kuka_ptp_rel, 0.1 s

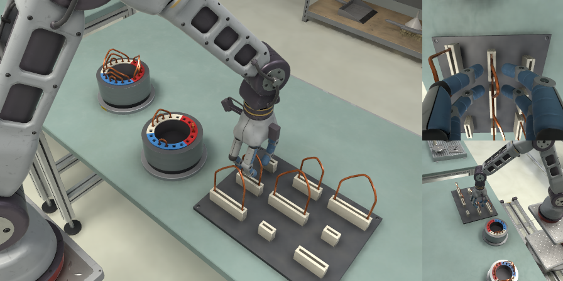R joints 23 27 111 0 42 -23, 751 -203 948, 0 0 -100, 100 0 0, 25, tips 18 -20 147, 18 21 147, -18 21 146, -18 -21 146. Torso joints 409. Base. Camera 217 -539 1636, 54 46 -71, 66 -75 1

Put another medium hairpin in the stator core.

GRIP(14.2)
SET_thumb({thumb_x 0.0, thumb_y 10.0, thumb_z -1.0})
SET_index({index_x 0.0, index_y -7.1, index_z -1.1})
SET_middle({middle_x 0.0, middle_y -7.3, middle_z -1.1})
SET_ring({ring_x 0.0, ring_y 6.9, ring_z -1.1})
